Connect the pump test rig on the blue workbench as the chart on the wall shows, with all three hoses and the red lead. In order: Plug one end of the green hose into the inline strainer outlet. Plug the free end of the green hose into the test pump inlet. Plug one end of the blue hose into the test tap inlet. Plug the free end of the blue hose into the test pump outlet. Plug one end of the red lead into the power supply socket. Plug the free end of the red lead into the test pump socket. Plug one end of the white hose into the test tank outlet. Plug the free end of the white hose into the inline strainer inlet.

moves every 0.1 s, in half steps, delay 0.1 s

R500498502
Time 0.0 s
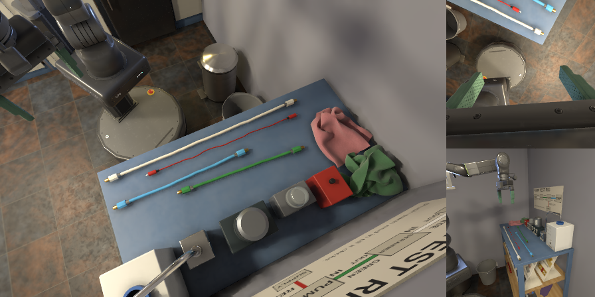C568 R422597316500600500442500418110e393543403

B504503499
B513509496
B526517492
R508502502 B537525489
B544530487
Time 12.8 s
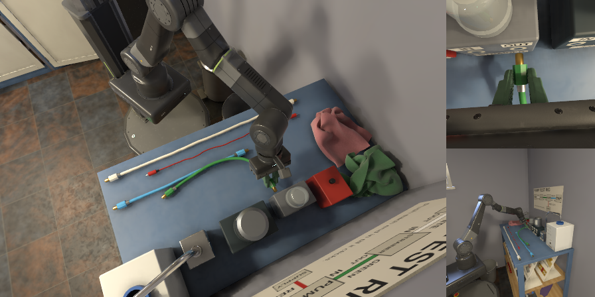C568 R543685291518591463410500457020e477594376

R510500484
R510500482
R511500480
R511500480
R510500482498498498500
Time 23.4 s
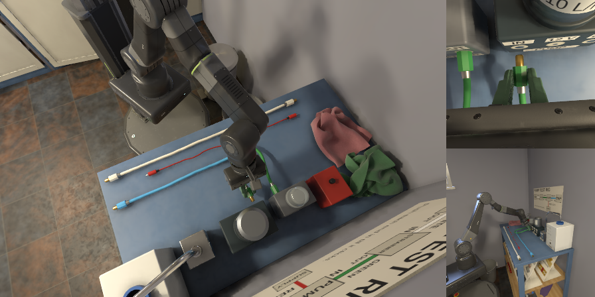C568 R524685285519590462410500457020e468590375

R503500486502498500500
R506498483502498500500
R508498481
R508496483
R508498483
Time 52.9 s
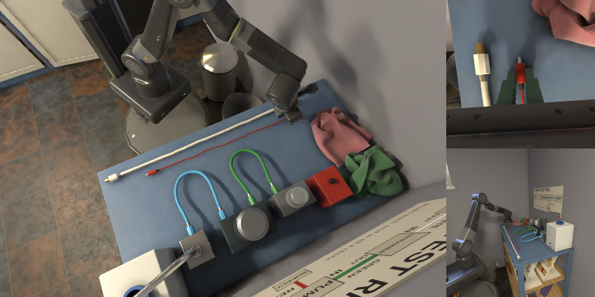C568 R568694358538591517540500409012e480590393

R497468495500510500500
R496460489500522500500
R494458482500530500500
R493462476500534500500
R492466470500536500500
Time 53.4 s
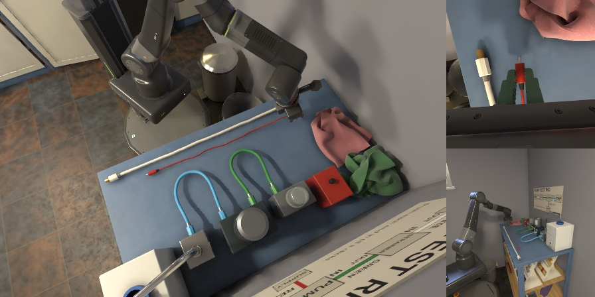C568 R567685355541591510523501403012e475587395

R493474468498536500500
R492482463498536500500
R491490459500536500500
R489496455500536500500
R492496453500536500500
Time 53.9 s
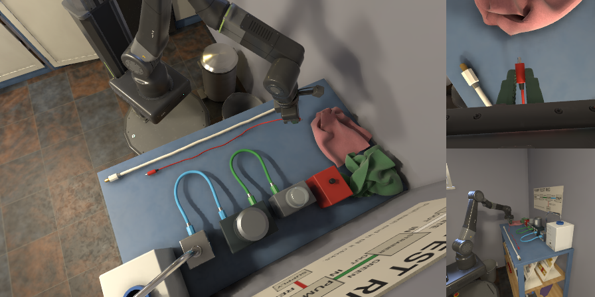C568 R566680345541591496489500401012e473586395

R498496454500538500500
R502496455498538500500
R505498456498536500500
R509498459500536500500
R511498459500536500500
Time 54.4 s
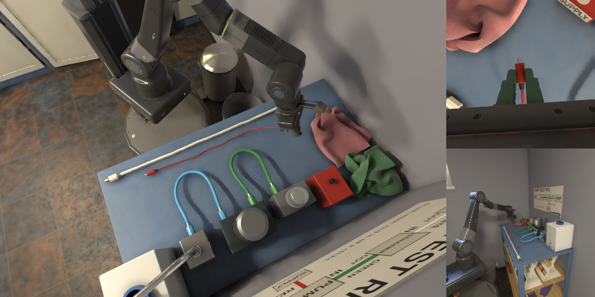C568 R566680333537591482456500410012e477588393

R515498458498536500500
R518500457498536500500
R517498459500536500500
R517498461500536500500
R517502461500536500500
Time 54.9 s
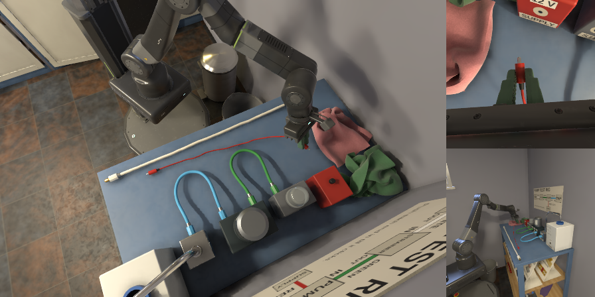C568 R571680321529591471428500430012e485594389

R519508459498534500500
R522514458498534498500
R520518463500528498500
R514516474500520500500
R507510485498512500500
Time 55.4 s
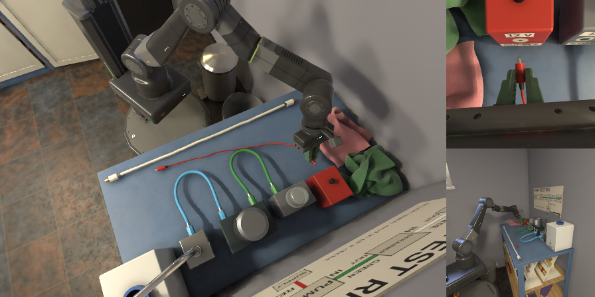C568 R577683311519591464411500454012e494604384

hold
hold
hold
hold
R499498494
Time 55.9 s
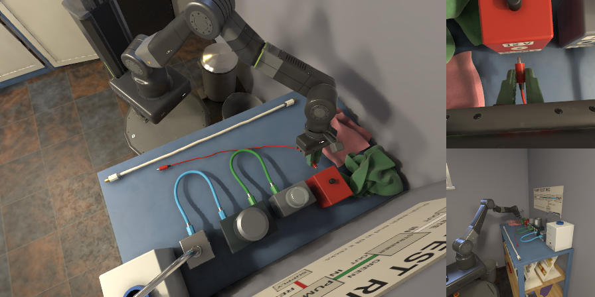C568 R577684310518591462410500457012e495605383

R499498485
R502500482
R504500482
R505500485
R503498484500502500500
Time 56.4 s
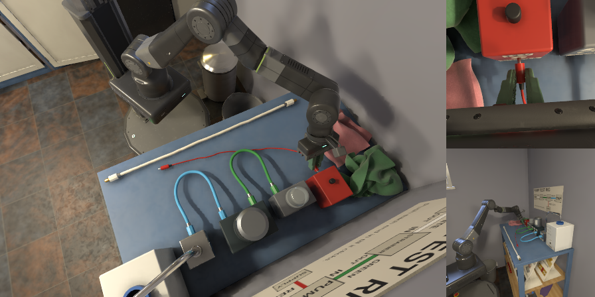C568 R579685306518591462410500457013e497607381

R503498484
R504498482
hold
hold
R497498495
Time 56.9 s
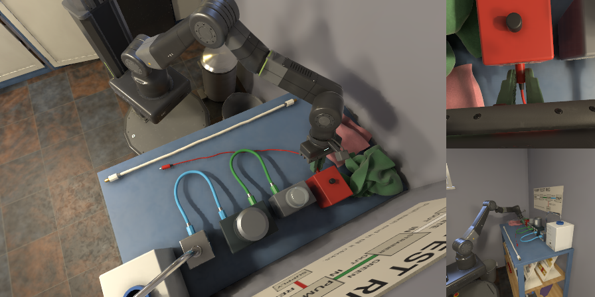C568 R579685305517591463409500458012e498609380

R494498499
R494498501
R493498505
hold
hold
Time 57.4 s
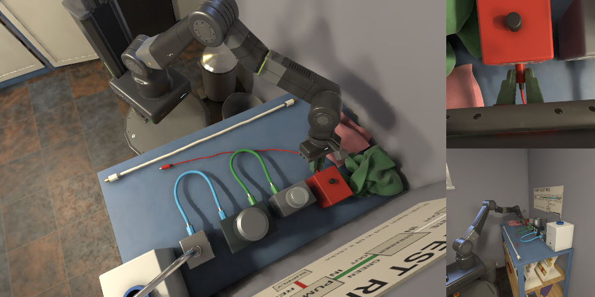C568 R579685305519591462410501457012e497608380

R491498502502500502516
hold
hold
hold
hold
R498498502
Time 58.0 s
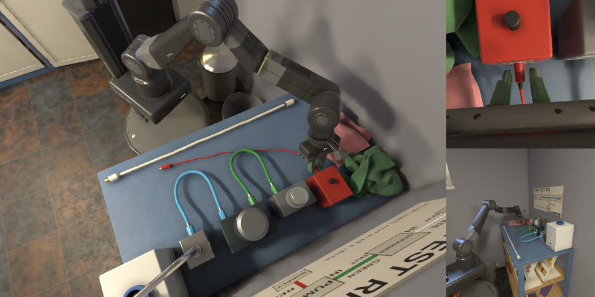C568 R579685305518591463410500457029e497608380

R500498502
R497486505
R493470513498504500500
R481452531498514500500
R466444542500524500500
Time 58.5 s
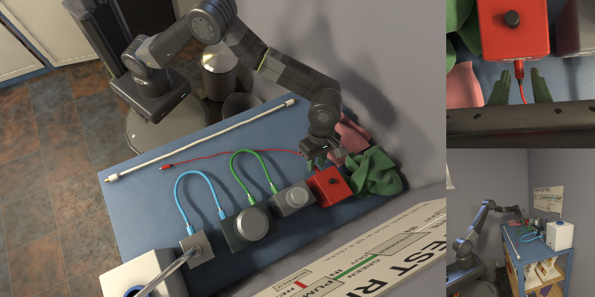C568 R578682306517591462409500458028e496606382

R442456530500530498500
R421476514500536500500
R406488500500538500500
R400496499500538500500
R397500496502538500500
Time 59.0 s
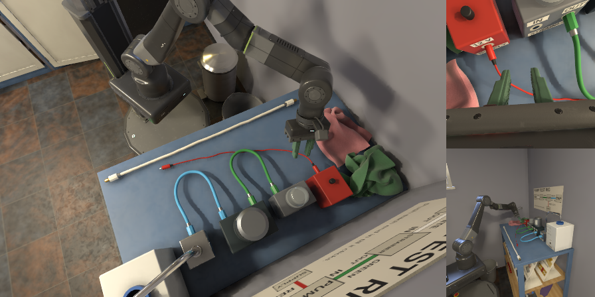C568 R559673312505591458401501489028e483593388

R397500496502538500500
R397500492500536502500
R397500492500536502500
R400498497500538500500
R402496501500538500500
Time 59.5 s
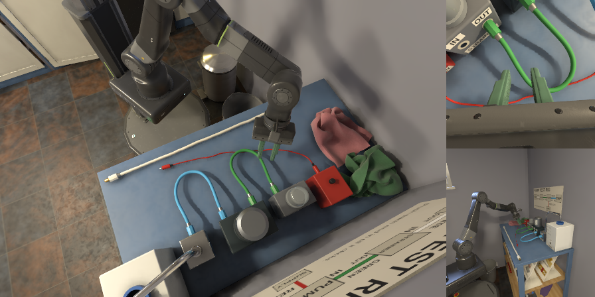C568 R534673310492591459402500521028e473587389

R400498501500538502500
R394502497500538502500
R394500499500538500500
R394496499500538500500
R396494500500538500500
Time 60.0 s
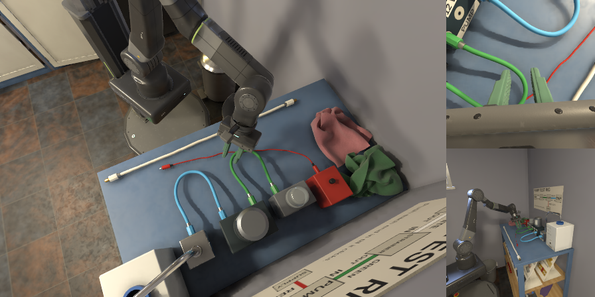C568 R504673310477591465418501557028e459581391

R398496500500538502500
R400498501502538502500
R402500501500536500500
R403504501500536500500
R405510504500538502500
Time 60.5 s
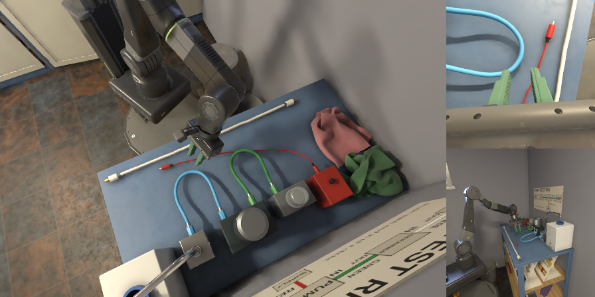C568 R476673309467591475442501582028e450578391

R413520504500536502500
R424524502500532500500
R445520500500522500500
R465514501500514502500
R483508502
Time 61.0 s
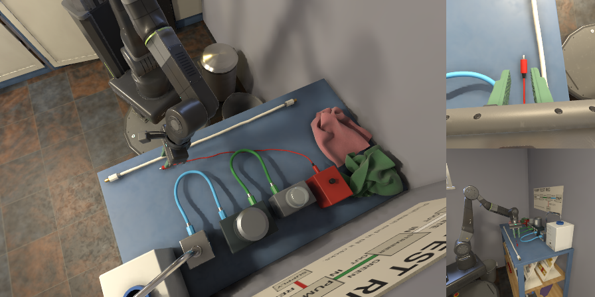C568 R458678309461591485466500594028e446578389

R495502503500502500500
hold
hold
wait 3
R502500502
hold
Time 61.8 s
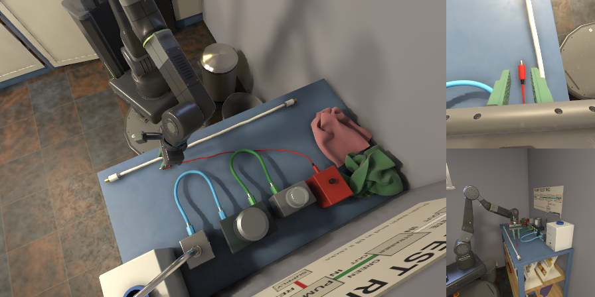C568 R456679309460591487469500595028e446578388

hold
hold
R498514500
R496532499500502500500
R498550502500504500500
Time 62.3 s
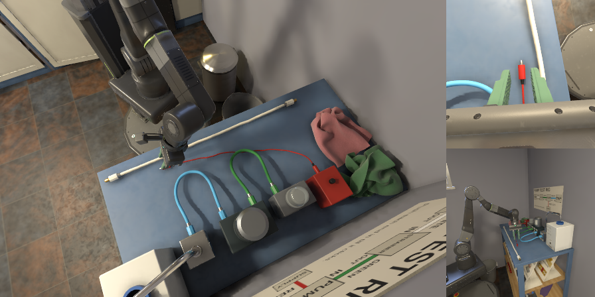C568 R456682309460591487469500595028e447579386

R499560504500504500500
R499554504
R498536502
R497518503
hold
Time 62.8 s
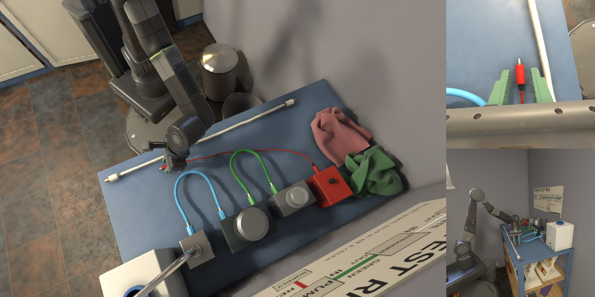C568 R455694309460591488471500596028e451582381

hold
hold
R500498500500500500472
hold
hold
hold
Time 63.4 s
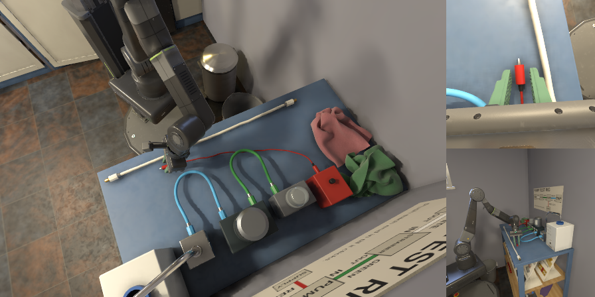C568 R455694309460591488471500596013e451582381

hold
hold
R500492502
R498478502500498500500
R502464500500488500500
R511454498500476500500
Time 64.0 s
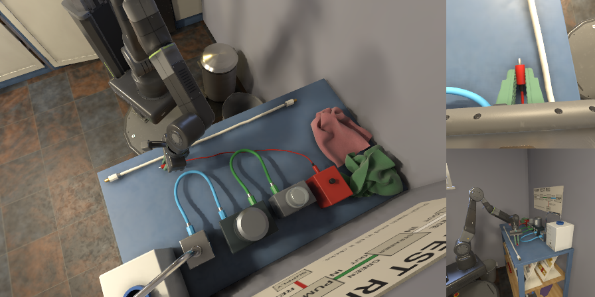C568 R456690309460591486467500594013e450580383

R521452496500468500500
R531454499500466500500
R540462503500464500500
R550474505500462500500
R554486504498462500500
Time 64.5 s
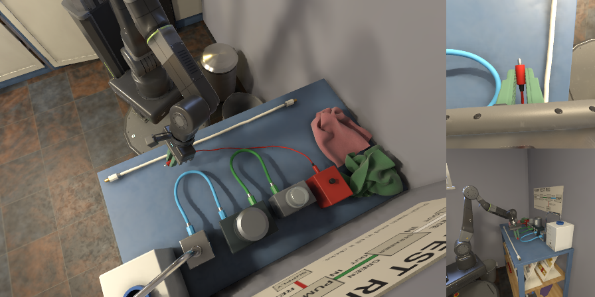C568 R465679309467591474438500579013e447577391

R559494503500464500500
R561498503500464498500
R561500501500464498500
R560500499500462498500
R558500496500462500500
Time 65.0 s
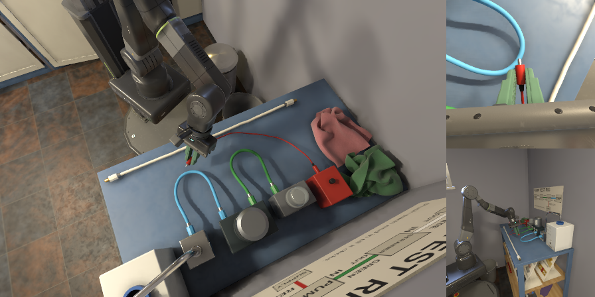C568 R481679309478591465415500553013e450578393

R553498491500464500500
R551498482500462498500
R547500473500462498500
R544498467500464500500
R538498459500464500500
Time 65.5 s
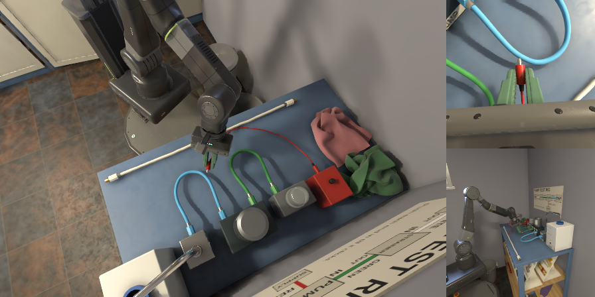C568 R494679305490591460403500524013e453579392

R532498456498462498500
R529500453498462498500
R531498453500464500500
R531498453500464500500
R531498453500462500500
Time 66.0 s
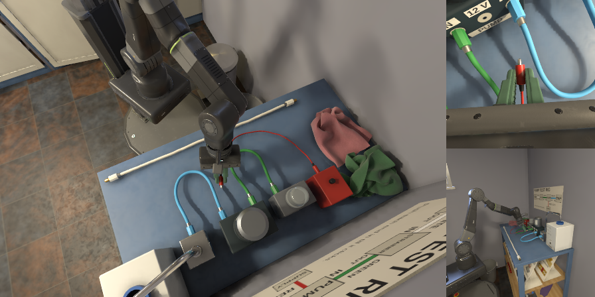C568 R504679291506591459401500486013e457583383

R531506453500464500500
R535520454498466500500
R529526461498470500500
R520522476500480500500
R511512488500490498500
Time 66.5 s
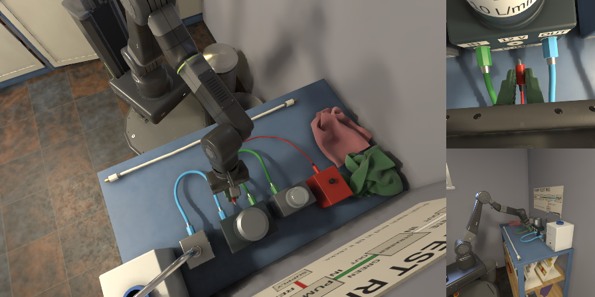C568 R512684280517591462409500459013e462588374

R503504497
hold
hold
hold
R503498495500498500500
R509498486
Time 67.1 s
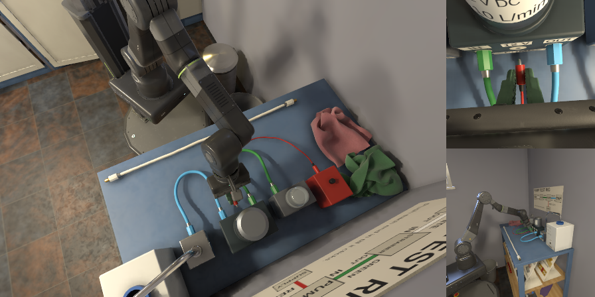C568 R513685279518591463410501457013e463589372

R510500484500498500500
R508498483
R505496485
R507498485
R508498483
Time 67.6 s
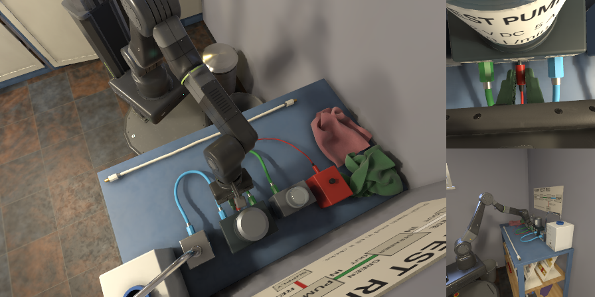C568 R515685275518591464410500456013e465592369

R510498482
R507498485
R506498489
R506498493
R503498495
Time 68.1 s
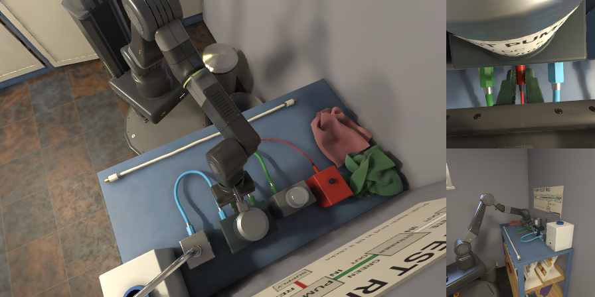C568 R515685274518592464410500456013e465592368

R502498498
R500498502
hold
R500498502
hold
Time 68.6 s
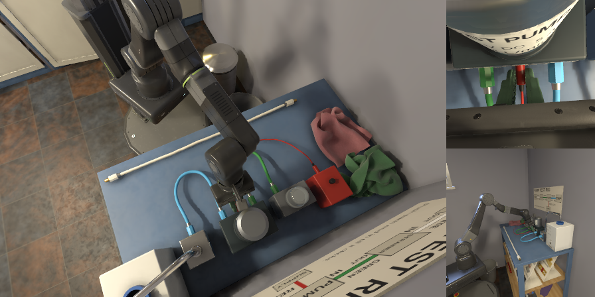C568 R515685274519591463410500456013e465592369

hold
R500498502500500500523
hold
hold
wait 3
R499492506
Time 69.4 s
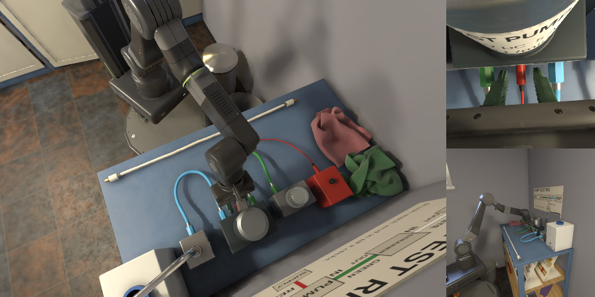C568 R515685274518591463410500456036e465592369

R495478511
R487460522498508500500
R476446536498520500500
R458450542500530500500
R437468533500536500500
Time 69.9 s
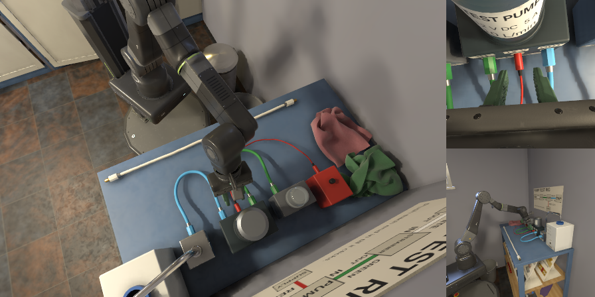C568 R510675280514591460405501468036e460586377

R423488524500538500500
R414496518500540502500
R411500515500540502500
R409502513500538500500
R407500514500538500500
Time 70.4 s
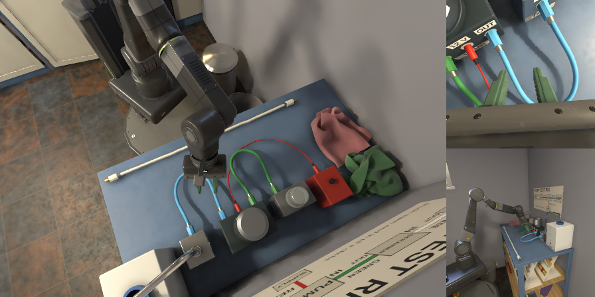C568 R490674285500591458400500501036e453581383

R404498516502540500500
R406496516500540500500
R408496517500538502500
R408496519500538502500
R408500517500538500500
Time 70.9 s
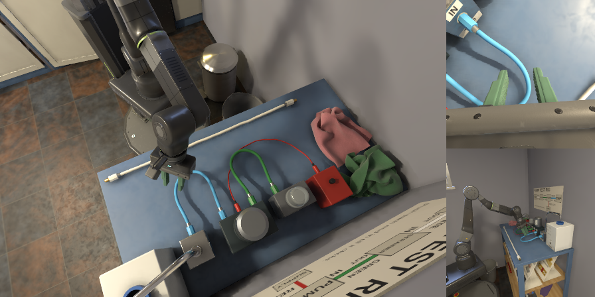C568 R462673289484591461408500540036e443578387

R408500519500538500500
R409500523500540502500
R412498526500540502500
R413496524500538502500
R411498522500538500500
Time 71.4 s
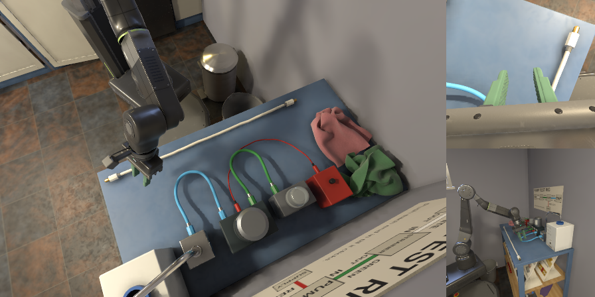C568 R438673294471591469428501570036e437576390

R411504522500538500500
R418514521500538502500
R425522516500538502500
R438524513502530500500
R457520511502520500500
